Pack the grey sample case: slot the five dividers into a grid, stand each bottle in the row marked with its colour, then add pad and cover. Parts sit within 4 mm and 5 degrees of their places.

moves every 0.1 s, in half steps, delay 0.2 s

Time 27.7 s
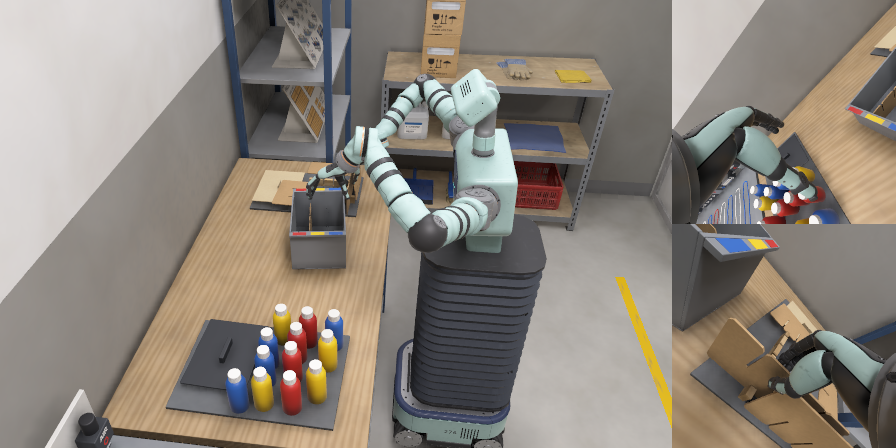C537 R504799721499600500401499512012t512527604i518552605m503552606e575720764 L489720581500600501599500488081t513510603i518411604m503410605e549706520

Ri500494500m500494500
Rt500505500i500494500m500494499
Rt500505500i500494500m500495500
Rt500501500i500497500m500499500
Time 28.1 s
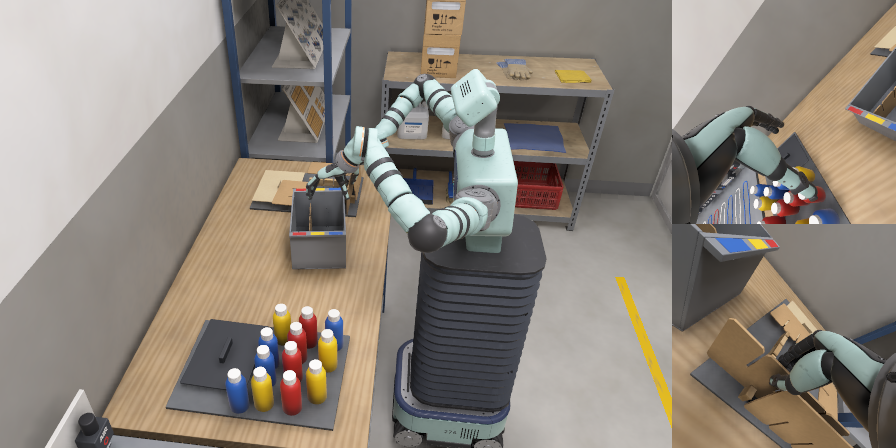C537 R504799721499600500401499512001t512532605i518546606m503545606e575720764 L489720581500600501599500488081t513510603i518411604m503410605e549706520

Rt501506498i500496498m501498499
Rt502511495i499493496m501496497
Rt502514494i499492496
hold
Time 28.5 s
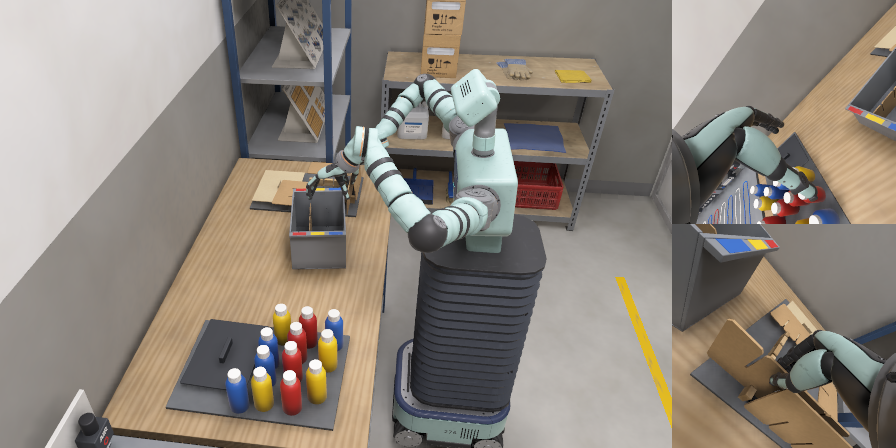C537 R504799721499600500401499512000t513533604i518544605m504544605e575720764 L489720581500600501599500488081t513510603i518411604m503410605e549706520

Rt501513495i499492497m500495498
hold
Ri499491496
R502494499
R502482499
R502468499e503478497
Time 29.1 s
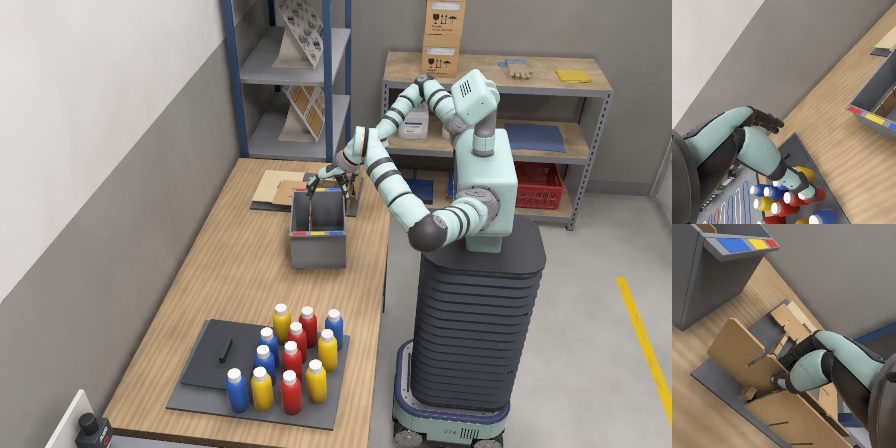C537 R504799721499600500401499512000t512533604i517544605m504544605e575720764 L489720581500600501599500488081t513510603i518411604m503410605e549706520

R500448500
R497430499
R494418500
R488408502
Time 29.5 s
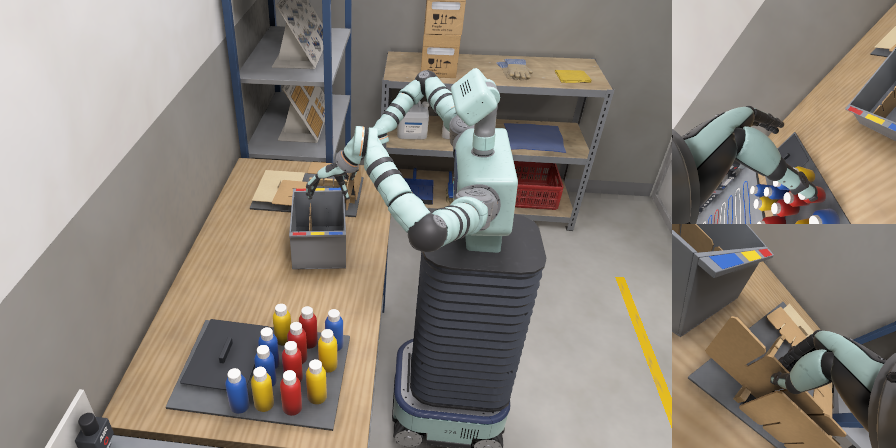C537 R504790721499600500401499512000t512533604i517544605m504544606e578715764 L489720581500600500599500488081t513510603i518411604m503410605e549705520

R486402502
R489400499
R492398496
R495400485
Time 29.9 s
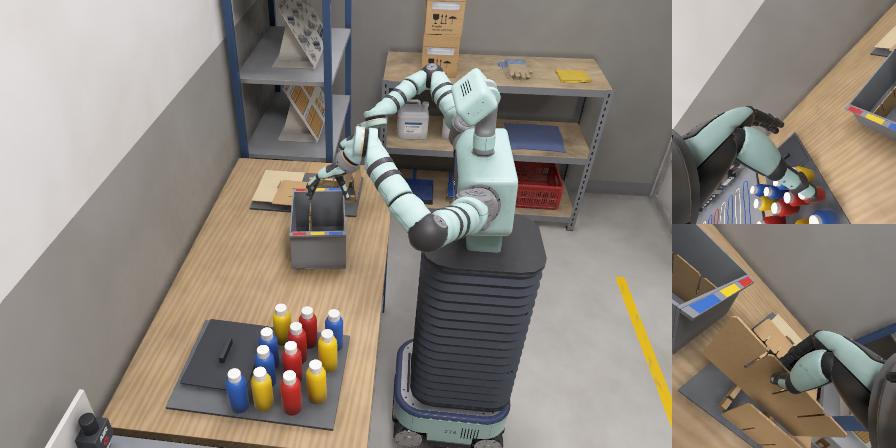C537 R501771721499600500401499512000t512533604i517544605m504544606e582708764 L489720581500600501599500488081t513510603i518411604m503410605e549706520

R492426452498496501500
R485458419497494499500
R480480400497494499500e427476460
R476492394498494501500
